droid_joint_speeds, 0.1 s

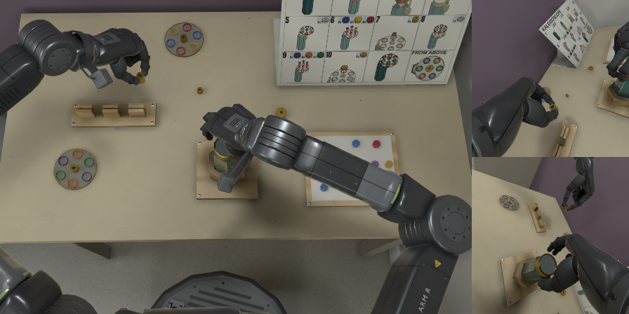R joints 88 19 -73 105 -109 71 -156, 444 78 171, 0 0 -100, 49 87 0, 62, tips 15 8 124, 24 85 125, 6 85 125, -10 40 65, -22 40 59. L joints 124 64 -114 96 111 -50 5, 534 281 208, -6 -20 -98, -90 44 -3, 2, tips 16 -34 124, 16 -57 126, 7 -45 62, -10 -43 56, -22 -42 51. Torso joints 229. Base. Camera 139 -16 1091, 30 7 -95, 25 -97 1

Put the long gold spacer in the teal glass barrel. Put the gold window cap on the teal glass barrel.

[0.10, -0.02, 0.07, -0.03, 0.11, 0.07, -0.01, 0.35, 0.000, 0.000, 0.000, 0.000, 0.000, 0.000, 0.000, 0.000, 0.000, 0.000, 0.000, 0.000, 0.007, -0.010, 0.013, 0.00, 0.00, 0.00, 0.00, 0.00, 0.00, 0.00, 1.00, 0.000, 0.000, 0.000, 0.000, 0.000, 0.000, 0.000, 0.000, 0.000, 0.000, 0.000, 0.000, 0.000, 0.000, 0.000, 0.000, 0.000, 0.000, 0.00]
